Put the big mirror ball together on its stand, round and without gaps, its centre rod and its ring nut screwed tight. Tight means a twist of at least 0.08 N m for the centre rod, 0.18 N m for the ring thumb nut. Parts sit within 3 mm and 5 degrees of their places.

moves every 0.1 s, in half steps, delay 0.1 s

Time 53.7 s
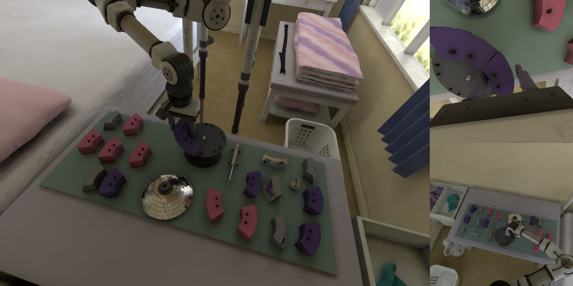C550 R479628369500600500404500526066e419545431

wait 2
R500494500
R502486500
R500474500
R500468502
R498464500
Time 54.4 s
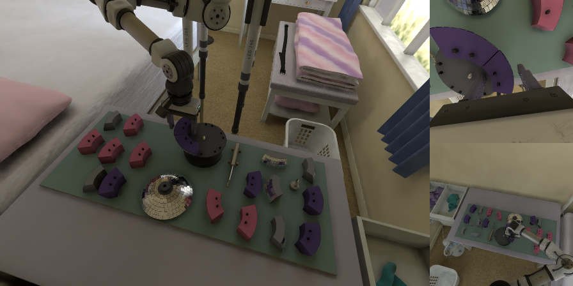C550 R480626369500600500404500526068e419543432

R498462500
R498462498
R500466498
R500478498
hold
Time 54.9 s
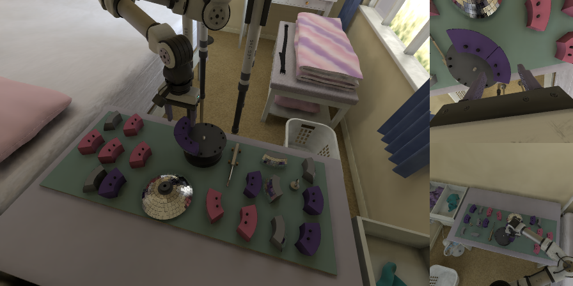C550 R479616369500600500404500526068e420539434

hold
hold
R483498483500500500503
R464496463500500500497
R440492445
